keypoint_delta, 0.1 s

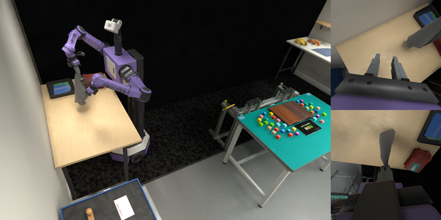R -633 993 1564, 11 99 13, -76 0 65, 2. L -514 1055 1330, -56 82 12, 22 0 98, 34. Base. Camera 2219, 5 65 76, 100 -8 0

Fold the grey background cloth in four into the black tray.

R497499501503498505511498500 L504517494499493514489493517
